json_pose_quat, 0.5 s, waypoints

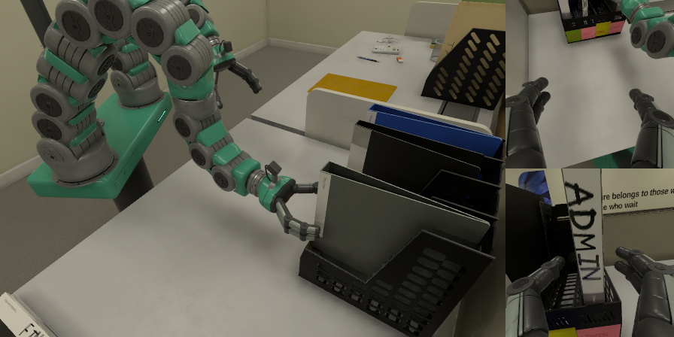R 717 -441 186, 84 -54 -1, -54 -84 -4, 74, tips 0 -46 146, 12 46 147, -12 45 146. L 497 -49 251, 49 -48 -73, -71 -70 -2, 119, tips 0 69 146, 12 -68 147, -12 -68 147. Camera 644 -844 645, -12 76 -64, 99 10 -6
{"right": {"position": [0.717, -0.441, 0.186], "rotation": [0.187, 0.677, -0.213, 0.680], "gripper": 0.074, "thumb": [0.000, -0.046, 0.146], "index": [0.012, 0.046, 0.147], "middle": [-0.012, 0.045, 0.146]}, "left": {"position": [0.497, -0.049, 0.251], "rotation": [0.133, 0.856, -0.364, 0.343], "gripper": 0.119, "thumb": [0.000, 0.069, 0.146], "index": [0.012, -0.068, 0.147], "middle": [-0.012, -0.068, 0.147]}}

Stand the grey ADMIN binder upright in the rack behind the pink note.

{"right": {"position": [0.682, -0.420, 0.184], "rotation": [0.189, 0.680, -0.211, 0.677], "gripper": 0.075, "middle": [-0.012, 0.046, 0.146]}, "left": {"gripper": 0.120, "thumb": [0.000, 0.069, 0.145]}}
